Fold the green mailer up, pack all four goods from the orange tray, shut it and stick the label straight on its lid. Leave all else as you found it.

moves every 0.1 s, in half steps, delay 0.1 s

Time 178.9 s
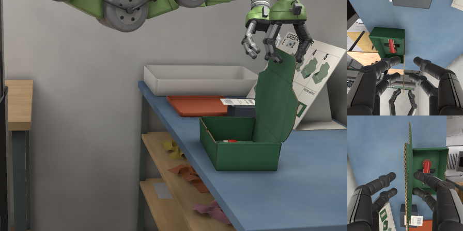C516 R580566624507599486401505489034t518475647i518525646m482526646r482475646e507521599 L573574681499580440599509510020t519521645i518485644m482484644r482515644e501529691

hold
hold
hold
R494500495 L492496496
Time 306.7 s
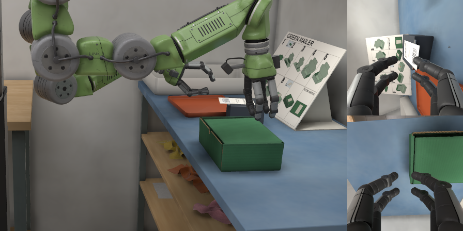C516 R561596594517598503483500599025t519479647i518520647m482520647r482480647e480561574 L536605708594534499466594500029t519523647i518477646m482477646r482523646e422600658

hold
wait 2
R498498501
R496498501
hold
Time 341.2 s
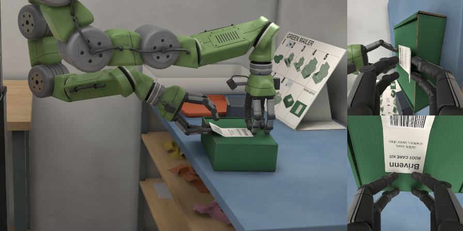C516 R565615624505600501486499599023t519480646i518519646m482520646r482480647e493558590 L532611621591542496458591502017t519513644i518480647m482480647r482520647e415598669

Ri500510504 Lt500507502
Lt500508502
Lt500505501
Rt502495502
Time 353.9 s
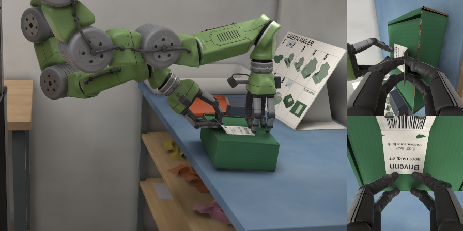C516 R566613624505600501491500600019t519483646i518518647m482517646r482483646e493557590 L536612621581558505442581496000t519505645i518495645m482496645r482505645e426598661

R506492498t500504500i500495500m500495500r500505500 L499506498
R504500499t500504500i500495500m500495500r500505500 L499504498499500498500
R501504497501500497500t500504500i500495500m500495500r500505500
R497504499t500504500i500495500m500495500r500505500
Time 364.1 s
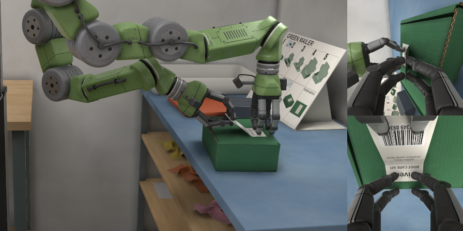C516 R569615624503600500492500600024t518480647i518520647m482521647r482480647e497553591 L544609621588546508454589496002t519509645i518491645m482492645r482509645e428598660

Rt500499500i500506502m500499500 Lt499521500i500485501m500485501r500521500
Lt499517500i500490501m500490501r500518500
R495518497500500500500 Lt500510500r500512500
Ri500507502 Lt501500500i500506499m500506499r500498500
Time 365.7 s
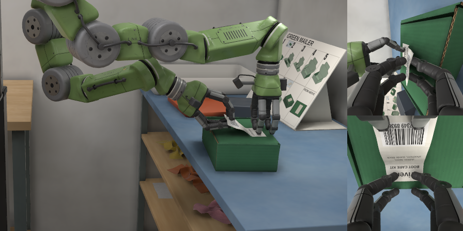C516 R569615624503600501492500600024t518480646i518520646m482521647r482479646e497554591 L544609621588546508454589496010t518518646i518492644m482493644r482515645e428598660

Rm500499500 Lm500495502r500504501
Ri500508503 Li500497501m500496501
Lt500501500m500497501
Lt500501500i500498501
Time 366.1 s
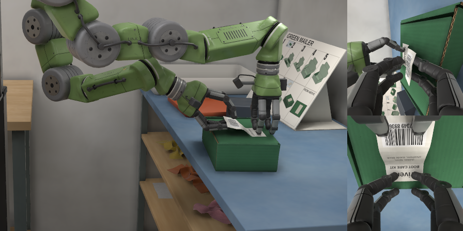C516 R569615624503600501492500600024t518480646i518520646m482520646r482479646e497554591 L544609621588546508454589496017t518521646i518487645m482488646r482519646e428598660

Lr500501500
Lt500501500
Rt501498501 Lm500499500r500501500
Li500499500
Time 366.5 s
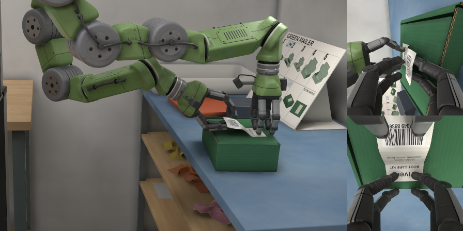C516 R569615624503600501492500600024t518480646i518520646m482520647r482479646e497554591 L544609621588546508454589496020t518522646i518486646m482486646r482520646e428598660

hold
hold
hold
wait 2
Ri500509502
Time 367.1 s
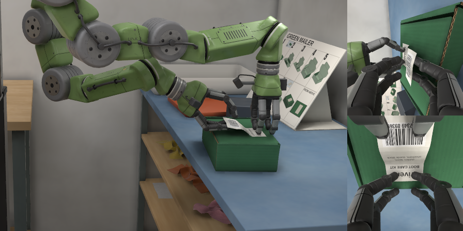C516 R569615624503600500492500600024t519480646i518521646m482520647r482479646e497554591 L544609621588546508454589496021t518522646i518485646m482486646r482520646e428598660

Rt500497501
Ri500509503
R496518499t500497502m500501500
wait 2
Rt500496501
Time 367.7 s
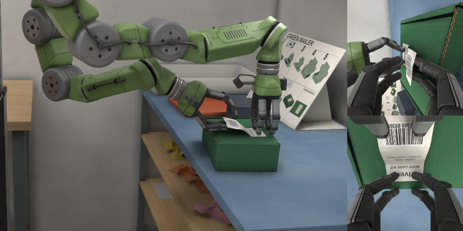C516 R569615624503600500492500600024t519480647i518521647m482521647r482479646e497554591 L544609621588546508454589496021t518522646i518485646m482486646r482520646e428598660

hold
hold
hold
hold
hold
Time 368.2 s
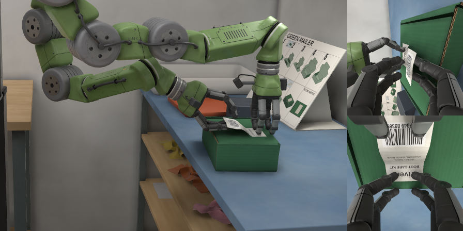C516 R569615624503600500492500600024t519480647i518520647m482521647r482479646e497554591 L544609621588546508454589496021t518522646i518485646m482486646r482520646e428598660

hold
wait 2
R495524497t499496501
R495528497 L500500500500502500500
R495532497 L496500501501508502500
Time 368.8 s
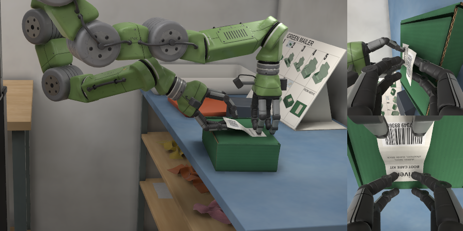C516 R569615624503600501492500600024t518479646i518520646m482521647r482479646e498554591 L544609621588546508454589496021t518522646i518485646m482486646r482520646e428598660

R495536497 L494502502501516502500
Ri500510503 L494502502500518500500
L490500503500518500500
Rm500499500r500501500 L490498503498518501500r500501500
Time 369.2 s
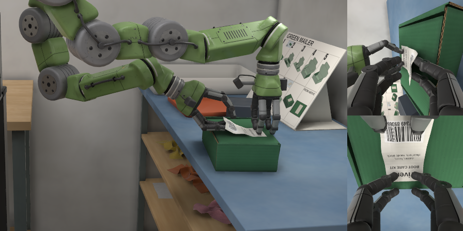C516 R569615624503600500492500600025t518479646i518520646m482521646r482479646e498554591 L543609621589546498454589502023t518524647i518485646m482486646r482520646e424598662

Rt500498501i500505502 L488498502498516501500
Rt500503499i500495499m500493498r500507498 L484498501500514500500r500499500
Rt500508498i500488496m500487496r500512496 L481498500501512502500
Rt500511496i500483494m500483494r500517494 L485498500i500493501m500492501r500501500
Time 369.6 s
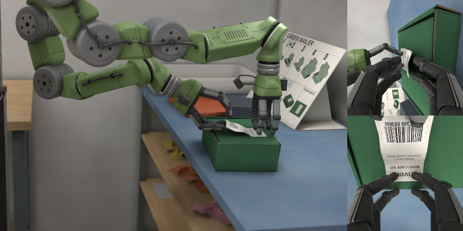C516 R569615624503600500492500600023t518480645i518519645m482516645r482484645e498554591 L540609622588546489454589506021t518522646i518485646m482486646r482520646e420598664

Rt500513496i500481494m500484494r500515494 L491500499t500503500i500490500m500489500r500505500
Rt500509498i500490497m500492497r500508497 L491502499m500490500r500505500
Rt500493505i500515505m500514505r500486505 L490502501
Rt500487507i500517506
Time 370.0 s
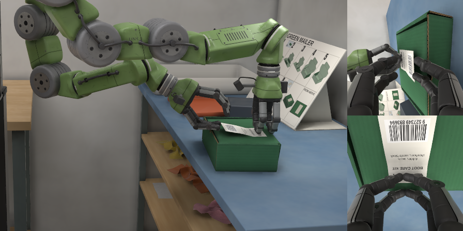C516 R569616623503600499492501600000t518490641i518505641m482506642r482493642e498554591 L538609621588547488454588506033t518525646i518476646m482476646r482525647e418598666

Rt500485508i500516506
Rt500485507i500513505m500512504r500489504
Rt500486506i500512504m500511503r500491503
Rt501486506i500512504m500510503r500492503
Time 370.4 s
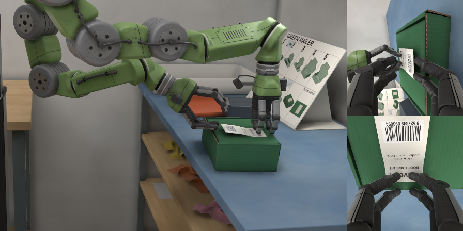C516 R569615624503600500492501600016t518484645i518516645m482518646r482482646e498554592 L537609622588547488454589506034t518525646i518475646m482475646r482525647e418598666

Rt501485505i500512503r500493502
Rt500484504i500512503m500507502r500493502 L503502497
hold
R494536494t500483504 L503502497
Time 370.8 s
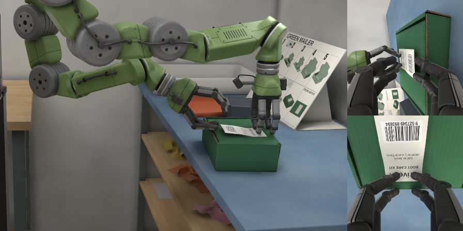C516 R569615625503600500492500600021t518483646i518519646m482521647r482479647e498554592 L537609621588546488454589506034t518525646i518475646m482475646r482525647e418598666

Rt500483504i500510503
Rt500483504i500511503m500505502
Rt500482504
Rm500504502
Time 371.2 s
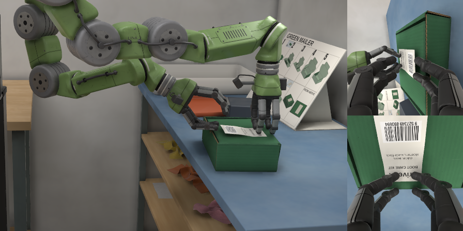C516 R569615625504600500492500600023t519481646i518520646m482522647r482479647e498554592 L537609621588546488454589506034t518525646i518475646m482475646r482525647e418598666

R493532492t500482504r500496502 L488502495499496498500t500495500i500505500m500505500r500495500
R493526492499500498500 L460502494500486492500t500490500i500510500m500510500r500489500
R494520494500500494500m500503501 L436508491500476487500t500489500i500511500m500511500r500489500
R494516494501500489500t500486503r500497501 L421518489499470484500t500497499i500505499m500505499r500495498
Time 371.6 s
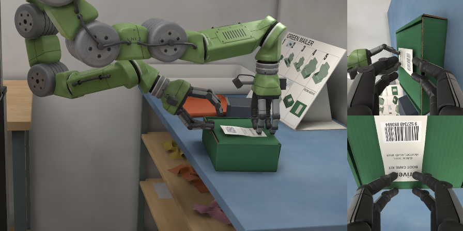C516 R569614625506600500492500600029t519477647i518522647m482524648r482477648e496555591 L530609621590542496458591502018t518517646i518482646m482482646r482517647e415598670

R496514493500500487500t500487503m500500499r500499500 L432534490500476479500t500487494i500519492m500520492r500480491
R496514493502500485500t500489502i500506502m500497499r500503499 L458558494500488481500t500498500i500502500m500503500r500498500
R492514496502500487500t500493502m500496499 L493570498500496487500t500491498i500512496m500512496r500488496
R488514495501500491500t500495501i500503501r500504498 L521566500t500506503i500493504m500494504r500507504
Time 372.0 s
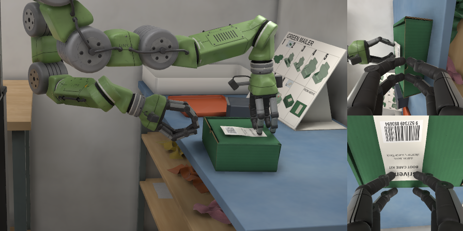C516 R569614624515599501493500600036t519473648i518525648m482522647r482477648e491560590 L521619620595531506469595498002t518510645i518492644m482492644r482508644e414599676

R482516495501500496500t500497501i500502501r500502499 L534548500t500498500i500505499m500505499r500495499
R473516494499500498500t500498501i500501501 L532530501t500504502i500493503m500494503r500506503
R464516492t501500500i500500501 L519514500i500496502
R458516494t501502500i500499501
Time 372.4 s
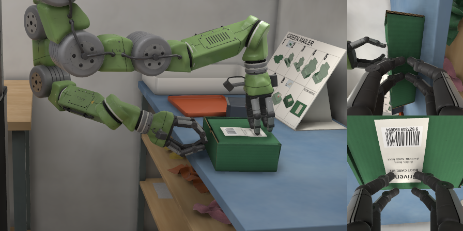C516 R565614624518598501493500600037t518472648i518525648m482521647r482479647e486563588 L528626620595530506470595498006t518512646i518490645m482490646r482510646e416600672

R456516495t501503499i500498500
R456516495499500503500t501504499i500498500
R459516496t500504499i500498500 L500500500
R461514496t500504500i500499500e474520491
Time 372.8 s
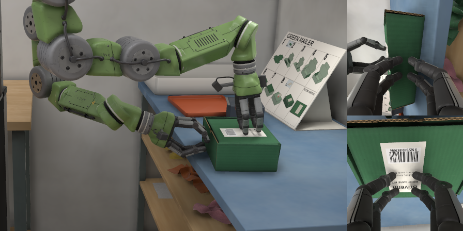C516 R558614623517598501493500600028t519477647i518521647m482521647r482479647e480566586 L528626620595531506470595498009t518513646i518488646m482487647r482512646e416600672

R461512496499500503500t500503500e474518491
R459512496t500502500e474516491
R459510496e472514490
R459510496499500503500
